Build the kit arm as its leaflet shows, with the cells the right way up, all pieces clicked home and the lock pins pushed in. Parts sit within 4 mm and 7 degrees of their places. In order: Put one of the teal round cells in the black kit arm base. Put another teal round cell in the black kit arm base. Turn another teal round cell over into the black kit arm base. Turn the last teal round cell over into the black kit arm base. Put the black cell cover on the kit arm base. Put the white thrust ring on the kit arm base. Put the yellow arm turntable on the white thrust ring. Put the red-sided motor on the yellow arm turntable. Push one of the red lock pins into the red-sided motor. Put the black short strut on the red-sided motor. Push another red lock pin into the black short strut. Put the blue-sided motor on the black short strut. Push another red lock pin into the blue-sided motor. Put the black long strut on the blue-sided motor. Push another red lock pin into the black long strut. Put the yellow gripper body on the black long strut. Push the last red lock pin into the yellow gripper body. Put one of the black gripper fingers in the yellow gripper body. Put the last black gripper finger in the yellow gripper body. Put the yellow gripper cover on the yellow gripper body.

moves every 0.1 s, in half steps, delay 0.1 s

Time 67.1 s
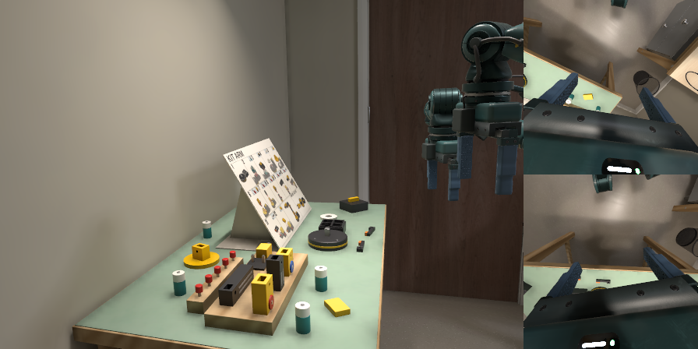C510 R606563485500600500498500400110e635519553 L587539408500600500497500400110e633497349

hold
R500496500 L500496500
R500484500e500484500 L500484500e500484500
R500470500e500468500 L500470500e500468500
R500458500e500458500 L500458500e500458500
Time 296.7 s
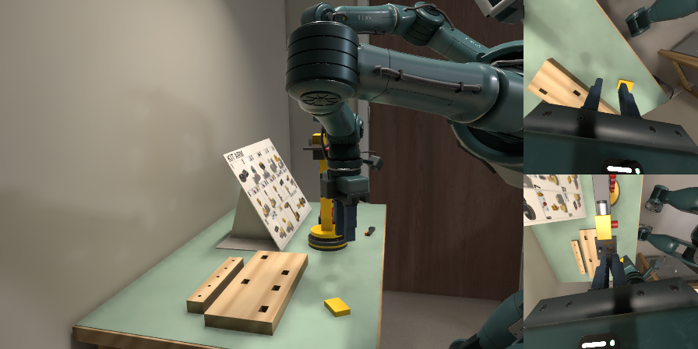C510 R531516480499600500598501482008e602460512 L539572444500600501528501404030e519492375

R466526486500520500500
R485532494499510502500
R497522501
hold
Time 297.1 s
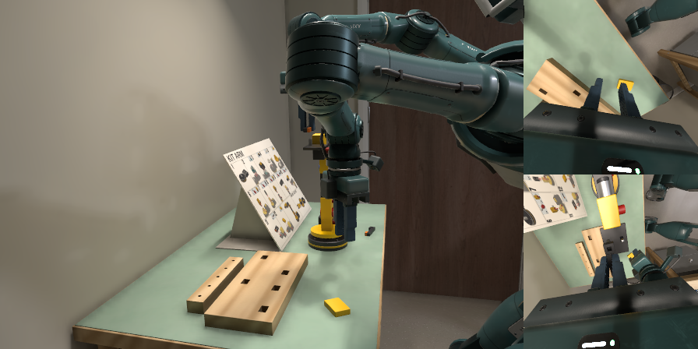C510 R525521477500600500595500469008e595466505 L539572444500600501528501404030e519492375

R500500500
hold
hold
R498504499
R496510500501502498500
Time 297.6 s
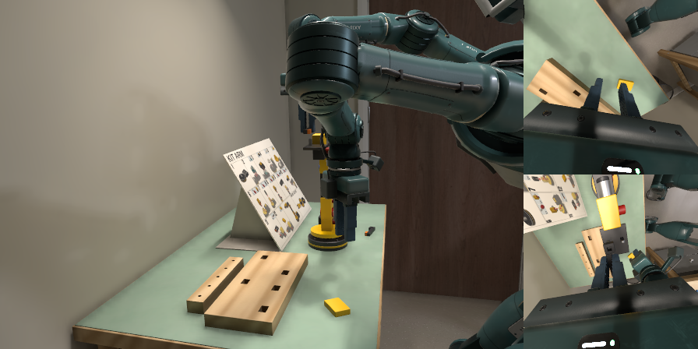C510 R525521477500600500595500470008e595466505 L539572444500600501528501404030e519492375

R496514500
R497514501
R500514500
R500514500
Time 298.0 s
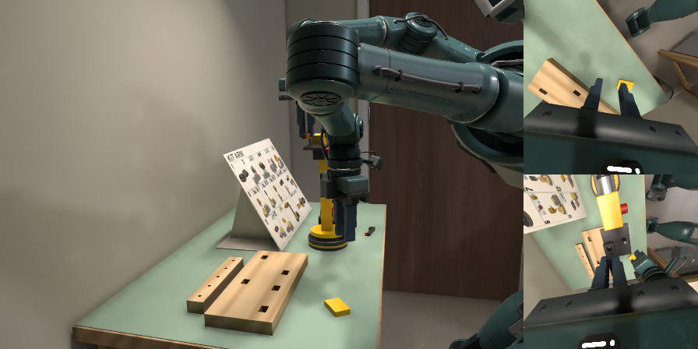C510 R525524477500600500595500469008e594467504 L539572444500600501528501404030e519492375

R500510500
R500506500
hold
hold
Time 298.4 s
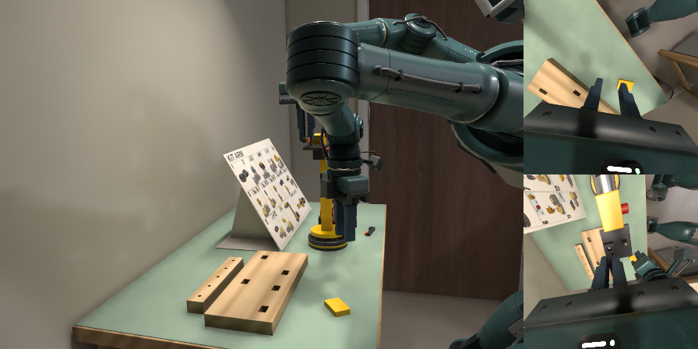C510 R525526477500600500595500469008e594468505 L539572444500600501528501404030e519492375

hold
R500508500
R500516500
R500516500
R500510500
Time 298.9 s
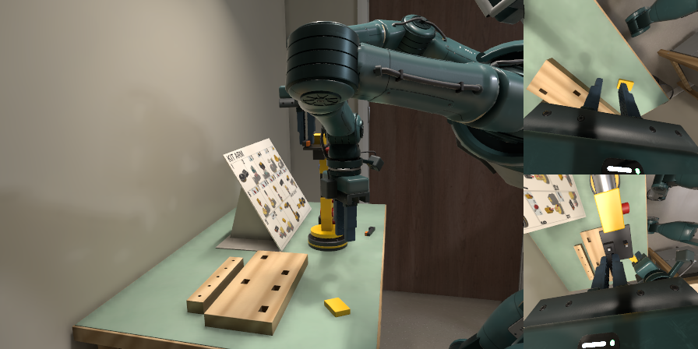C510 R525528477500600500595500469008e594468505 L539572444500600501528501404030e519492375

hold
R500502500
hold
hold
R500500500500500500512
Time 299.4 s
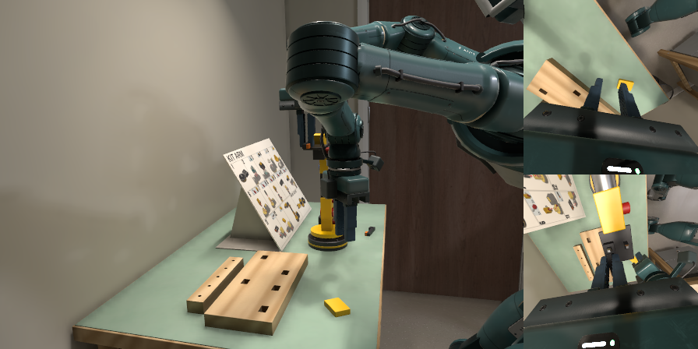C510 R525529477500600500595500469008e594469506 L539572444500600501528501404030e519492375

hold
hold
hold
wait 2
R500486500
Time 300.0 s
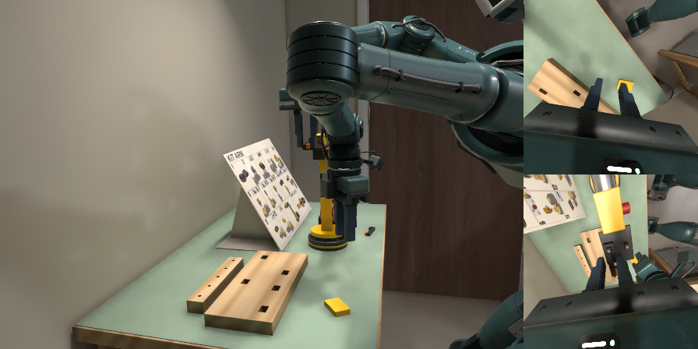C510 R525529477500600500595500469020e594469506 L539572444500600501528501404030e519492375

R502470501
R508454506
R517446518499498502513
R539456541498494504500
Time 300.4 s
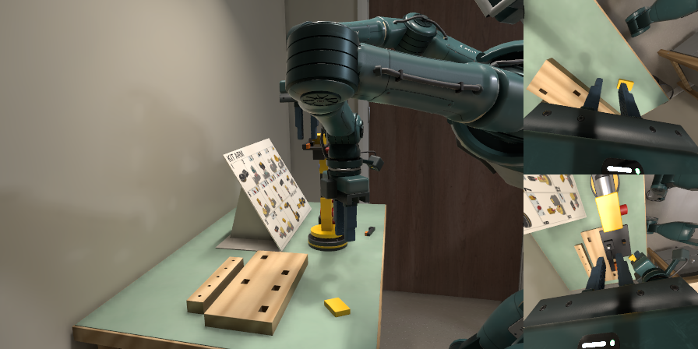C510 R525524478500600500595500469020e595467505 L539572444500600501528501404030e519492375

R559472564497490505500e567452574
R568482575497490505500
R569492574497492505500
R563508568
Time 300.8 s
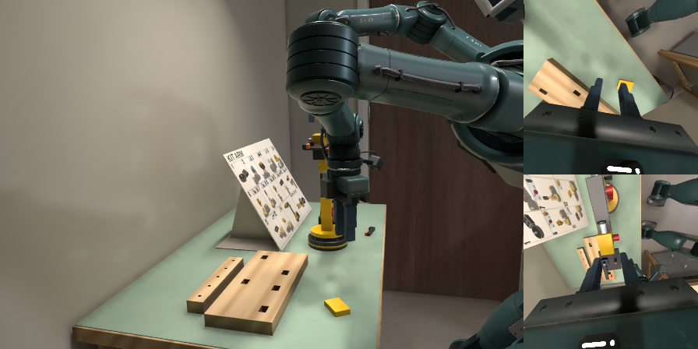C510 R536516490496600499597503474033e608457519 L539572444500600501528501404030e519492375

R561522564499498502500
R555538559497500501500
R550550554498502499500
R544566549501506498500
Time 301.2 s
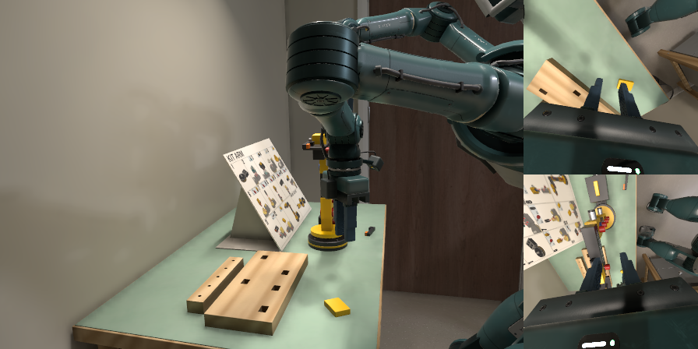C510 R550521504494600497597505476033e622456534 L539572444500600501528501404030e519492375

R540580544501510498500
R538590539501512498500
R536598538502512496500
R535600537502512496500
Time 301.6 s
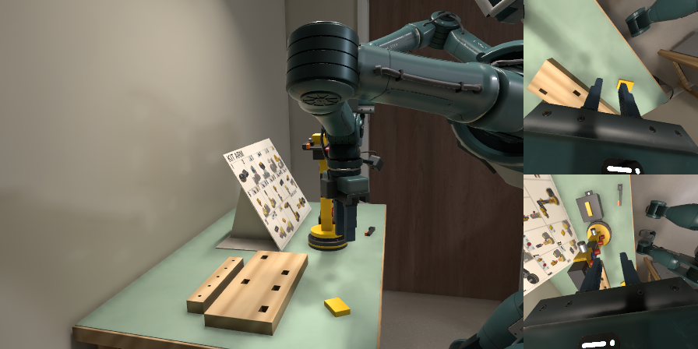C510 R559537514494600497595504470033e628461543 L539572444500600501528501404030e519492375

R534600539502512496500
R535598537502512496500e503550536
R535600537502514496500e508574548
R535598537501514498500e514588551
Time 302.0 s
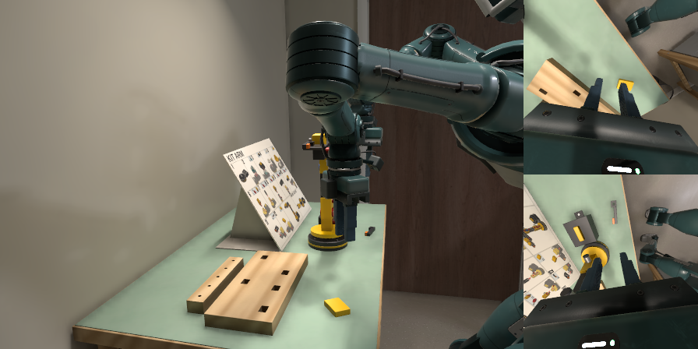C510 R566560522497600499592502462033e628469550 L539572444500600501528501404030e519492375

R533598536501512498500e520592547
R531598535502512496500e519594540
R529592531502510496500e518588530
R521576520501506498500e513570518
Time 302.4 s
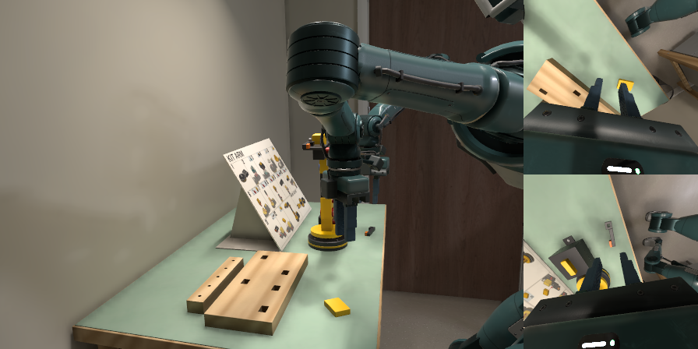C510 R574581530499600500588500453033e632489560 L539572444500600501528501404030e519492375

R509556509500504500500
R501530503
R500510500
hold
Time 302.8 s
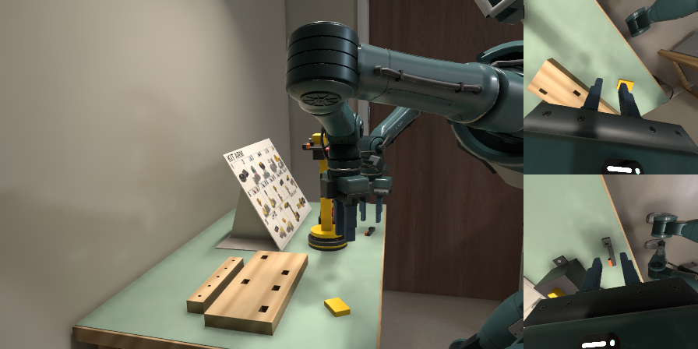C510 R576594532500600500587500450033e633500562 L539572444500600501528501404030e519492375

hold
R500512500
R499524497e497522501
R499532497e501540503
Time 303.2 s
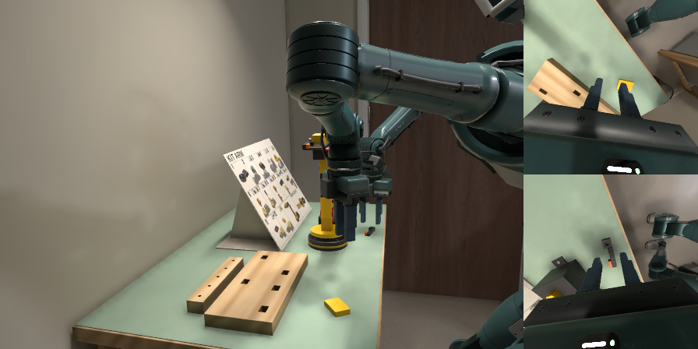C510 R577596532500600500587500450033e633500562 L539572444500600501528501404030e519492375

R500532500
R500524500
R498516499502498501500
R500510500
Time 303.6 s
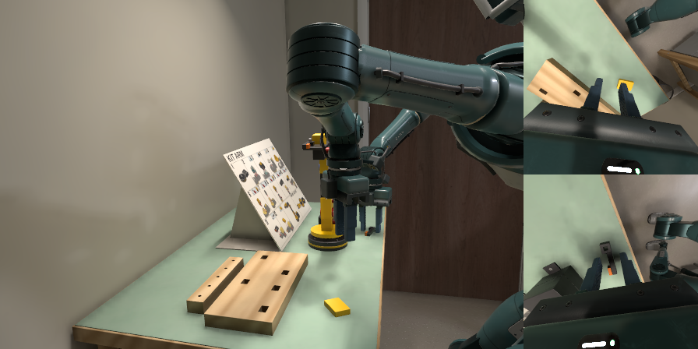C510 R576602532500600500587500450033e632507562 L539572444500600501528501404030e519492375

R500504500500500500500
R500500500
R500498500500500500467
hold
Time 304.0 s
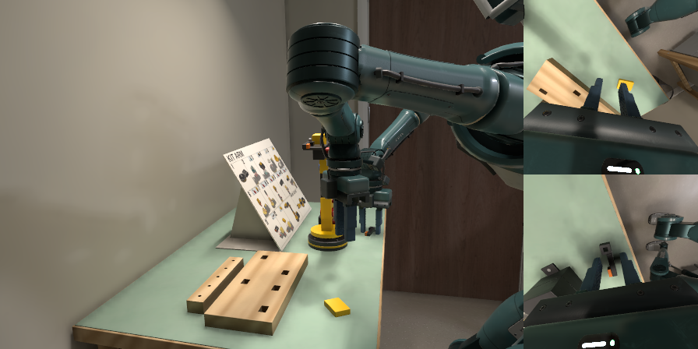C510 R576602532500600500587500450033e632507562 L539572444500600501528501404030e519492375

R500500500
hold
hold
hold
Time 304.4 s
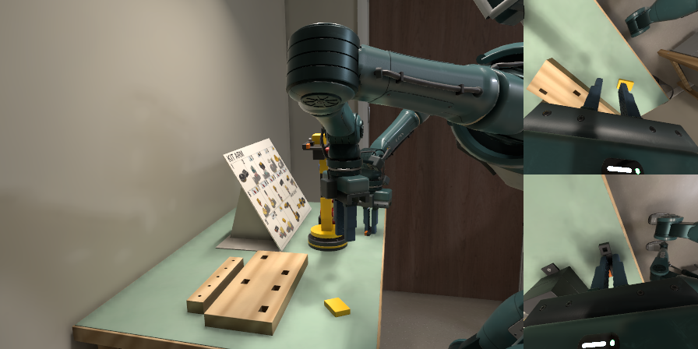C510 R576602532500600500587500450008e632507562 L539572444500600501528501404030e519492375

hold
hold
R500484500 L492510485500500500540
R500464496500498500500 L485524469500500500540
R497444476500490500500 L476540451500500500539e512538443
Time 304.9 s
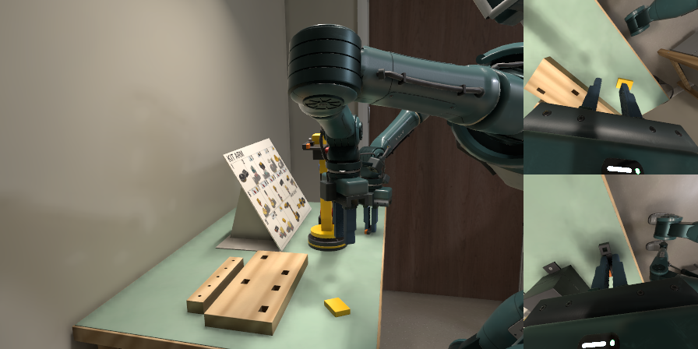C510 R576600532500600500587500451008e632506562 L538573442500600501527501404037e519493374

R492430455500482500500 L471554439e520552433
R490424438501476498500 L470562441e522550437
R491424425501470498500 L476562451e520542459
R490426422498468499500 L487554470e510530481
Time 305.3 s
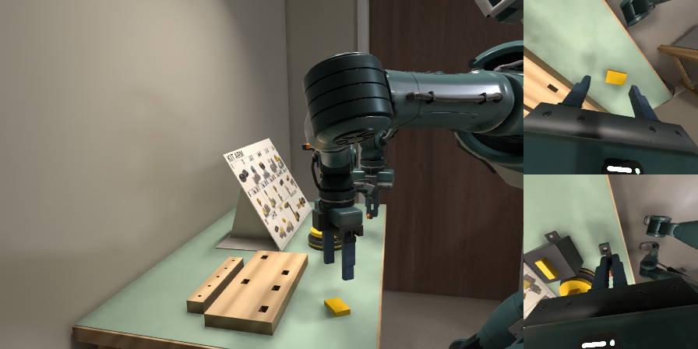C510 R575585521500600501593500464008e631499561 L532585430500600501528501404072e523502361

R488424421498468499500 L493542487e502524496
R488424421500468500500 L497522496
R488424421500468500500
R489424419498468499500 L500500500
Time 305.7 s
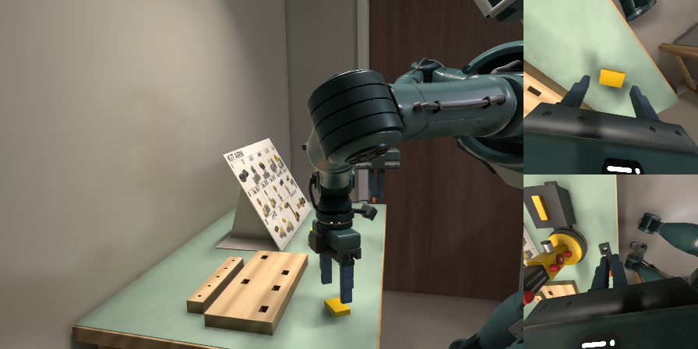C510 R572568504500600501599500488008e623490556 L531593427500600501527501404072e524507358

R490426422499468497500
R487424423500468500500
R485426426500472500500
R479430434500478500500
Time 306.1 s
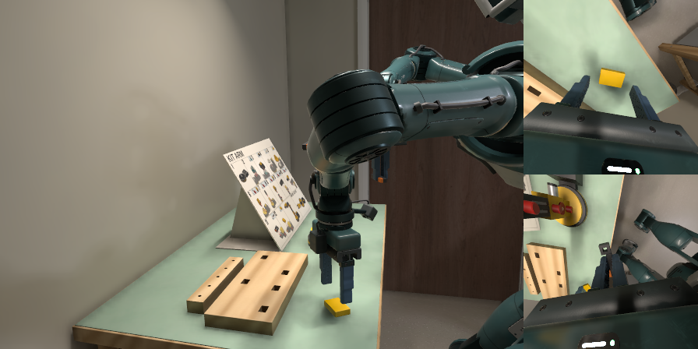C510 R570551487500600501599500512008e614482547 L531593427500600501528501404072e524507358

R474434443498486499500
R467438452
R460444465500502500500
R451448476500512500500
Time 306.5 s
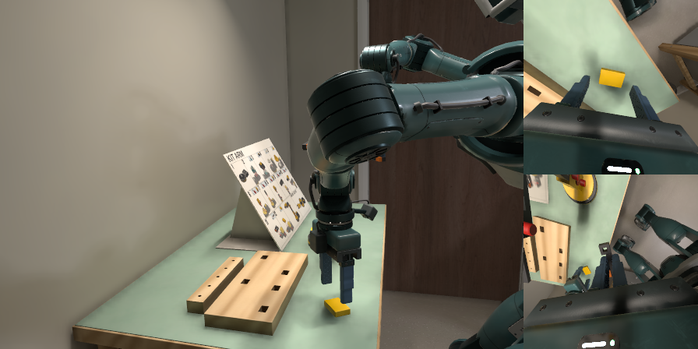C510 R564537475501600500598499520008e607475537 L531593427500600501528501404072e524507358

R445450484499520502500
R438454494499528502500
R433458502500534500500
R430460508502538501500
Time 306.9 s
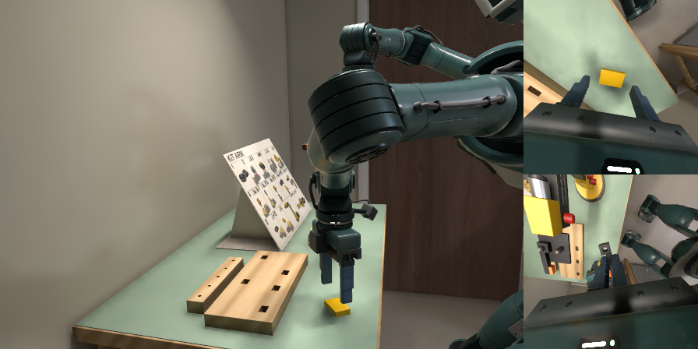C510 R551526473501600500600499503008e602471528 L531593427500600501528501404072e524507358

R432462509501538503500
R434468508499536502500
R442478507500532500500
R462502502502520501500
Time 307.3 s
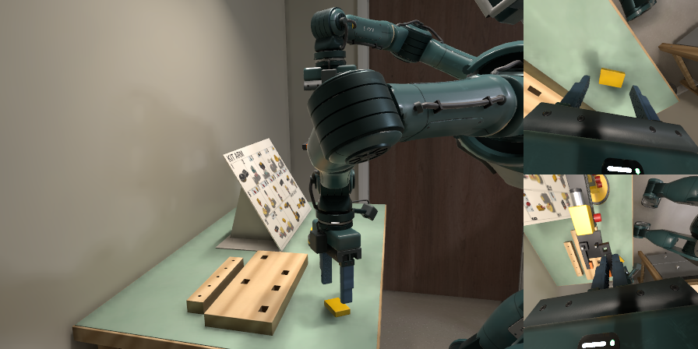C510 R536519474501600500597499476008e598470519 L531593427500600501528501404072e524507358

R481522501501510503500
R495520502
hold
hold
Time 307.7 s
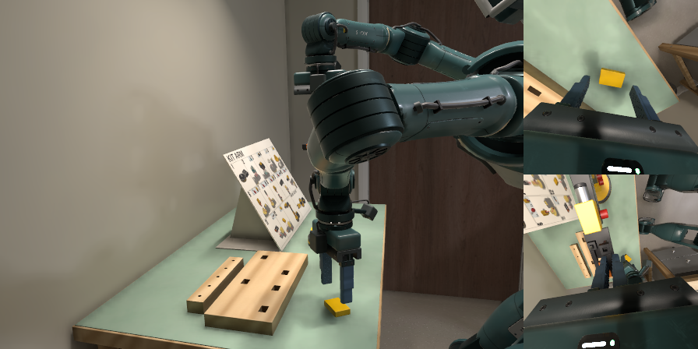C510 R533521475500600500595500469008e595472515 L531593427500600501528501404072e524507358

hold
R497508501
R496516500501500498500
R498518499
R500516500
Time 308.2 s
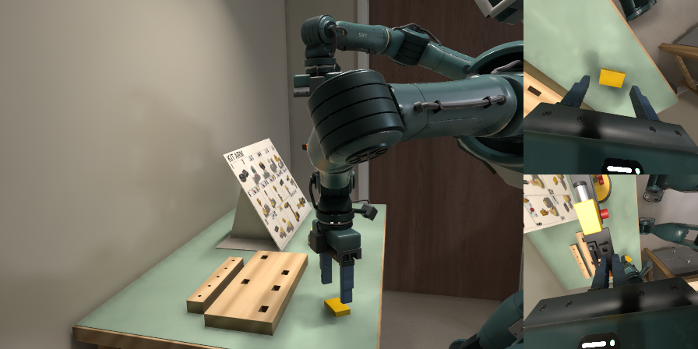C510 R532523474500600501595500469008e595473515 L531593427500600501528501404072e524507358

R500514500
R500510500
R500506500
hold
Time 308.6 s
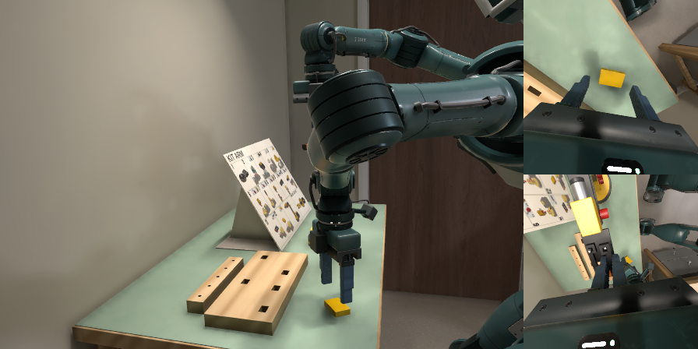C510 R532526474501600501595500469008e594474516 L531593427500600501528501404072e524507358

hold
hold
R500508500
R500516500
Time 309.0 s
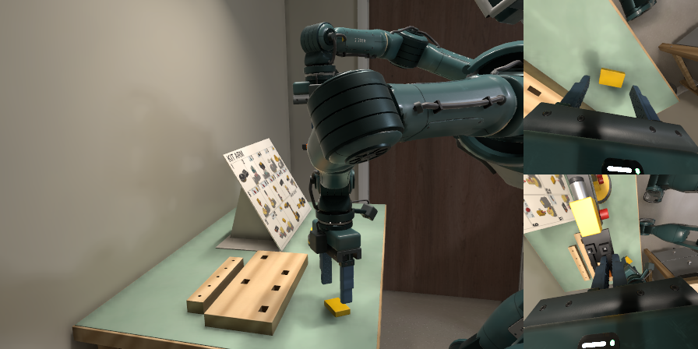C510 R532526474501600501595500469008e594474516 L531593427500600501528501404072e524507358

R500516500
R500510500
hold
hold
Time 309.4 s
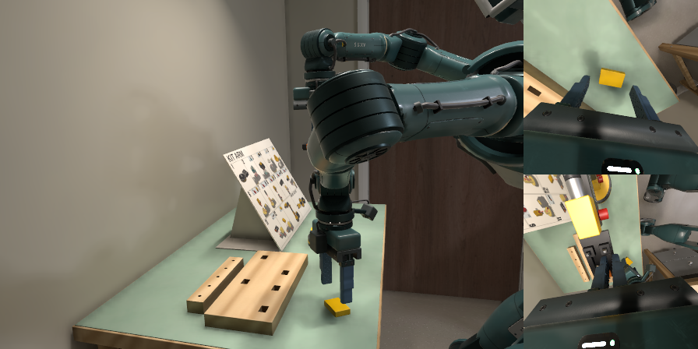C510 R532529474501600501595500469008e594475516 L531593427500600501528501404072e524507358

R500500500500500500512
hold
hold
hold
hold
